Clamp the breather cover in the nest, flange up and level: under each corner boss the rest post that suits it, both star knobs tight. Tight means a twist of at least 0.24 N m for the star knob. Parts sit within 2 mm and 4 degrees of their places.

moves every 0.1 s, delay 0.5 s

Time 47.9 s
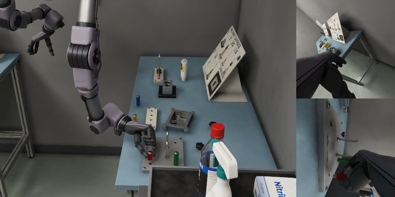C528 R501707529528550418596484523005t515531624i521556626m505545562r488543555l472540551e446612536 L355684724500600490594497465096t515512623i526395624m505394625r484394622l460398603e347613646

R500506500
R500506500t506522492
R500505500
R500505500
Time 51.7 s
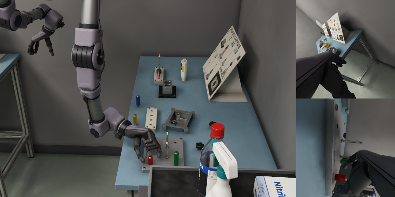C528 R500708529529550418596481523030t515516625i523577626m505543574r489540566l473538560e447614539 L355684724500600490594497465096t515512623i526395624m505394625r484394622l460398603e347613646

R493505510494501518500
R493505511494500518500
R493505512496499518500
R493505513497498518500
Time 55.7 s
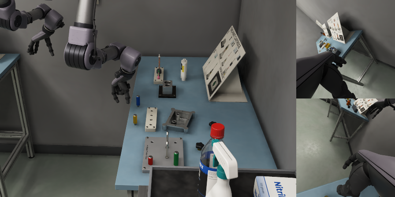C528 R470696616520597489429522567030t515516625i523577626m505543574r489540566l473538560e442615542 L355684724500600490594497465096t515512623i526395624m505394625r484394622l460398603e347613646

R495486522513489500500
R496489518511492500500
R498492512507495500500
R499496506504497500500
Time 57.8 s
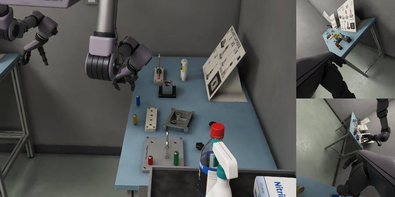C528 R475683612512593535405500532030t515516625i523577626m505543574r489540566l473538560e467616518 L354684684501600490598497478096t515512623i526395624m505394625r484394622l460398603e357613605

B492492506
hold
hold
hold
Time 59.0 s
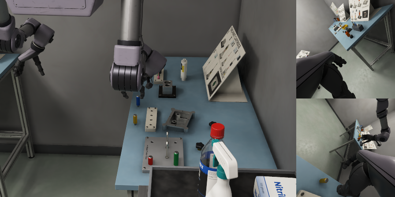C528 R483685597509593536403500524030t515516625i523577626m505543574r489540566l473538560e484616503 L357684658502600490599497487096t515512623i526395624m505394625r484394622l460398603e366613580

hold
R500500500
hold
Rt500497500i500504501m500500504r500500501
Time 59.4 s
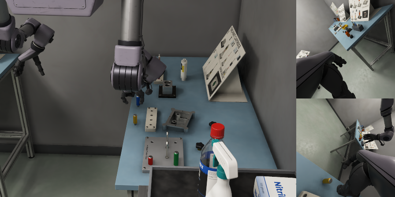C528 R483690598508593536403500523030t515516625i523577626m505543574r489540566l473538560e484617505 L357684658502600490599497487096t515512623i526395624m505394625r484394622l460398603e366613580

Rt500489501i501513502m500503521r500498513l501498505
Rt500479500i502520500m500525542r500511539l500500526
Rt500477498i502519498m500549543r497547553l496525546
Rt500484497i501514497m500556526r495564538l489556539
Ri501508498m500533509r496546514l488558516
Rm500518500r498524499l493534497
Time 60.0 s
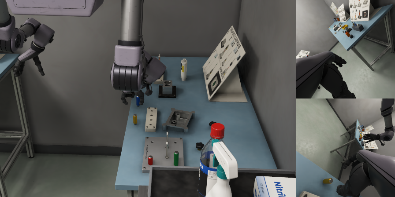C528 R483690598508593536403500523036t515512625i524584627m505543582r489539570l473537561e484617505 L357684658502600490599497487096t515512623i526395624m505394625r484394622l460398603e366613580

Rm500507499r499510498l497515494
Rl499507497
Rr500502500l499506497
hold
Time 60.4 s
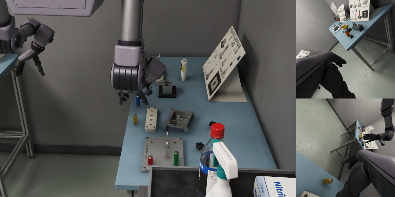C528 R483690598508593536403500523096t515489623i526605625m505599626r485597623l464587610e484617505 L357684658502600490599497487096t515512623i526395624m505394625r484394622l460398603e366613580

hold
hold
hold
hold
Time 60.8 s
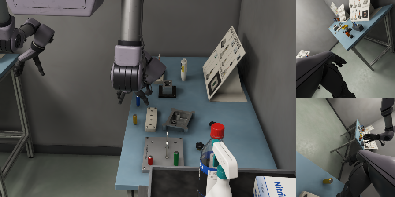C528 R483690598508593536403500523096t515488623i526606624m505606625r484606622l460602603e484617505 L357684658502600490599497487096t515512623i526395624m505394625r484394622l460398603e366613580

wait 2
R500507500t500507502i500499501m500499500r500499500l500499500
R500514500t500511502i500495501m500495500r500495500l501497502
R500521500499500500500t500513501i499492501m500492500r501492500l501495503
R500524500t500512500i499491500m500490500r501490500l501493503
R500520500t500510500i499491500m500490500r501490500l501493503
R500515500t500510500i499491500m500489500r501490500l501494502
R500508499t500508500i499490500m500489500r501490500l501495501
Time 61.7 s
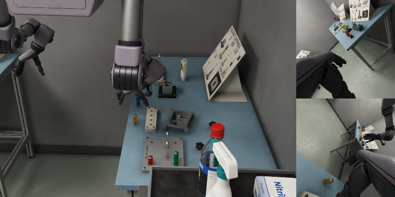C528 R483693598508593536403500523095t515494624i526603625m505605625r484604622l461600604e484617506 L357684658502600490599497487096t515512623i526395624m505394625r484394622l460398603e366613580

Rt500507500i499489500m500489500r501490500l501493500
Rt500500499i499495500m500498500r501494500
Rt500506500m500500499r500496500l501496499
Rt500499500i500499500m500498500r500499500l500502500
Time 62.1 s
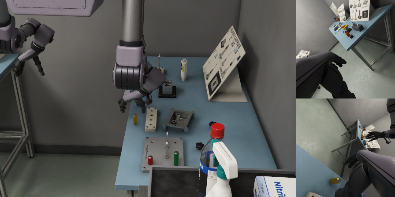C528 R483702598508593535403500523067t515508625i525591625m505591625r485591622l463589609e485618510 L357684658502600490599497487096t515512623i526395624m505394625r484394622l460398603e366613580

Rt500502500i500496500m500495500r500496500l500499500
Rr500497500l501497500
Rt500504500i500498500m500499500
R500503501t500500501i500499500m500499500r500499500l500501500
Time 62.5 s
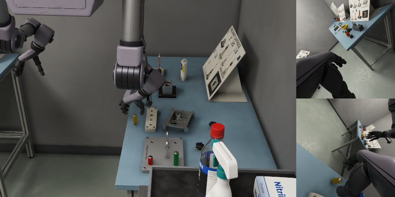C528 R483703598508593535403500523052t515515624i524582625m505584625r486581622l465581609e485618510 L357684658502600490599497487096t515512623i526395624m505394625r484394622l460398603e366613580

R501508504t500503500i500496500m500496500r500496500l500498500
R501514506t500504500i500495500m500495500r500495500l501496500
R502518507501499500500t500505500i500495500m500495500r500494500
R502518507t500504500i500495500m500495500r501494500l501496500
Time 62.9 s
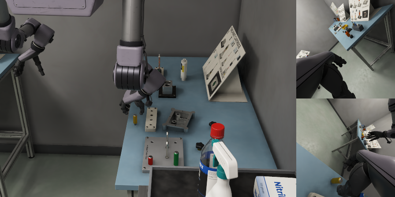C528 R483703597508593535403500523047t515516624i523578625m505579625r486578622l465579610e485618510 L357684658502600490599497487096t515512623i526395624m505394625r484394622l460398603e366613580

R501514506500500500500t500504500i500495500m500495500r501494500l501496500
R500509504t500504500i500495500m500495500r501494500l501496500
R500504501t500504500i500495500m500495500r501494500l501496500
Rt500505500i500495500m500495500r501494500l501495500
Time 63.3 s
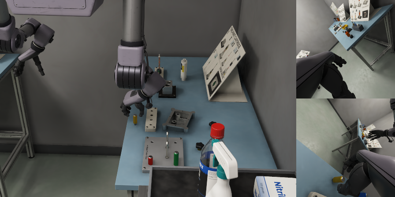C528 R483709600508593536402500522039t515520624i523574625m505575625r487573622l466576610e487619515 L357684658502600490599497487096t515512623i526395624m505394625r484394622l460398603e366613580

Rt500505500i500495500m500495500r501494500l501495500
Rt500505500i499495500m500495500r501494500l501495500
Rt500505500i499495500m500495500r501494500l501494500
Rt500505500i499494500m500495500r501494499l501494500
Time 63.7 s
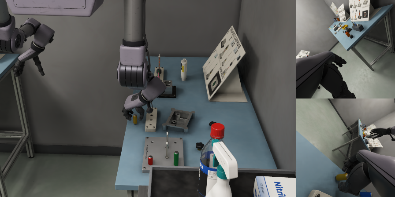C528 R484713602508593536402500522028t515525625i522567625m505568625r488565622l467571610e488620519 L357684658502600490599497487096t515512623i526395624m505394625r484394622l460398603e366613580

Rt500505500i499494500m500495500r501494499l501494500
Rt500500499i500499499m500495500r500495500l501494500
Rt501506498i500496498m500499499r500499500l501494500
R500501500t501514496i499493498m500499499
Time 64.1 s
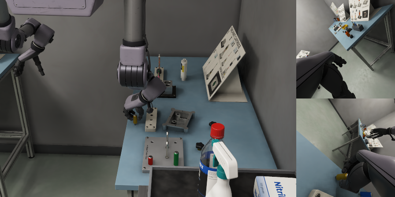C528 R484713602508593536402500522015t515531625i522561626m505562625r488558622l468564610e488620519 L357684658502600490599497487096t515512623i526395624m505394625r484394622l460398603e366613580

Rt502519494i499491497m500498498
R500496500t502517495
R501486499i499489496m500495497
R508480493499502501500
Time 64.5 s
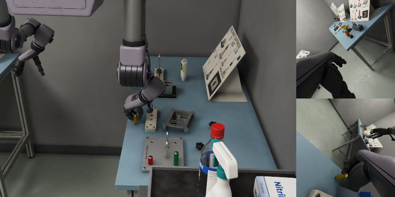C528 R484713601508593536402500522013t515531625i521559625m505558626r489552622l470557610e488620519 L357684658502600490599497487096t515512623i526395624m505394625r484394622l460398603e366613580

R520481482499503501500
R530486472499503501500t503517494i499488496m500494498
R536493466499504502500
R538498464499505502500
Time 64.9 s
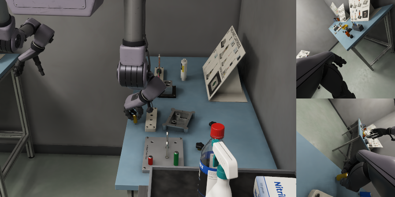C528 R484710601508593536402500522010t514534624i522560626m505560625r489553621l470554610e487620517 L357684658502600490599497487096t515512623i526395624m505394625r484394622l460398603e366613580

R540499463499505502500
R539500464499504502500
R540500463499504502500
R538499464499504502500
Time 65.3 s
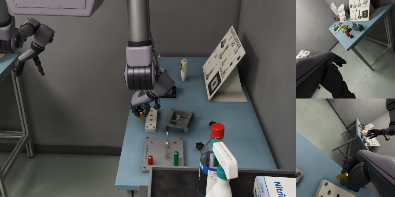C528 R495704591508594534404498527010t514534624i522559626m505560625r489553621l470554610e498616504 L357684658502599490599497487096t515512623i526395624m505394625r484394622l460398603e366613580

R536499466499504501500
R530502472499503501500
R519508483499502501500
R507510493
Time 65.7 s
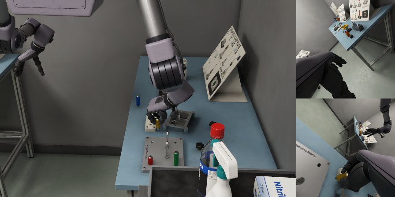C528 R513704574508595532406496534010t514534624i522560626m505560625r489553621l470554610e518607493 L357684658502600490599497487096t515512623i526395624m505394625r484394622l460398603e366613580

hold
R500501499
hold
R500500500
